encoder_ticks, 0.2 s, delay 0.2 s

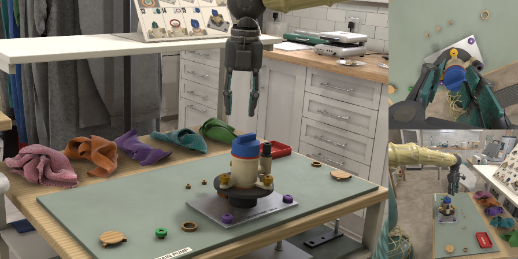R joints 162 33 29 105 -38 -77 86, 648 -250 240, 0 1 -100, -80 -60 0, 38. Torso joints 405. Camera -42 660 533, 64 -71 -30, -73 -68 3
3893,2423,2377,3238,1619,1169,3022,38,405

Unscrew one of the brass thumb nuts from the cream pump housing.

3896,2432,2349,3221,1607,1163,3031,41,405
